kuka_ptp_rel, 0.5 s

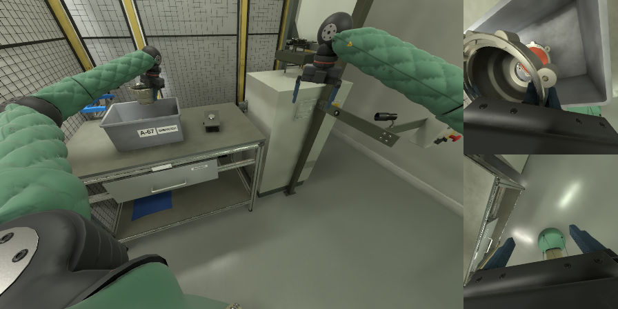R joints 93 21 -71 91 -88 110 -110, 794 31 339, 0 0 -100, 0 -100 0, 110. L joints 93 75 -81 78 73 -107 10, 731 829 246, -11 26 -96, 17 -95 -27, 14. Torso joints 695. Camera 143 46 564, 69 34 -64, 44 -90 0

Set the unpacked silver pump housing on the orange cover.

R: PTP_REL {A1 -0.02, A2 0.04, A3 0.00, A4 -0.01, A5 0.00, A6 -0.01, A7 -0.05}
L: PTP_REL {A1 -3.11, A2 1.85, A3 -0.35, A4 0.47, A5 0.21, A6 3.18, A7 -1.67}
L: GRIP(0.4)
